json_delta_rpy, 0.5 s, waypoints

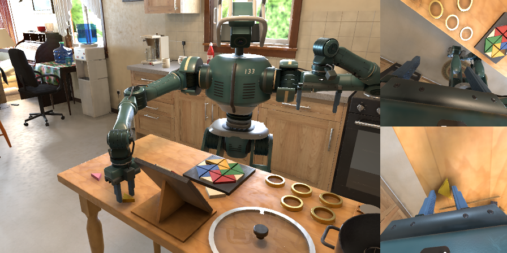R 609 -272 24, 0 0 -100, -92 39 0, 40. L 255 318 282, 0 0 -100, 0 -100 0, 110. Base. Camera 1318 194 590, -89 -29 -36, -31 95 -1

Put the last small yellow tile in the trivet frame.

{"right": {"position": {"x": 0.1, "y": 0.4, "z": -0.4}, "rotation": {"roll": 0.0, "pitch": -0.1, "yaw": 0.0}, "grip": 0.34}, "left": {"position": {"x": 0.0, "y": 0.1, "z": -0.1}}, "base": {"forward": -0.3, "left": 0.2, "turn_left": 0.0}}
